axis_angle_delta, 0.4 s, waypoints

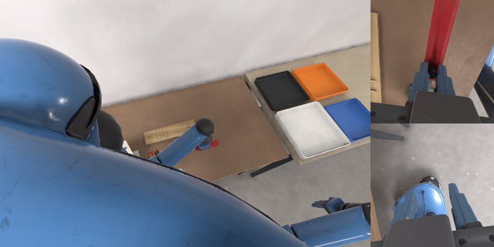R 350 -451 1004, 9 -6 -99, -50 -86 0, 50. L 365 109 936, 0 0 -100, -67 -74 0, 14. Base. Camera 83 32 1746, 39 23 -89, 51 -86 0

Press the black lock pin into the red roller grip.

right position: 0.1 0.0 0.0; rotation: 0.00 1.00 -0.01 0.1
left position: 0.0 0.0 -0.9; rotation: -0.97 0.20 -0.11 0.1; gripper: 0.0
base: 0.0 0.0 0.0
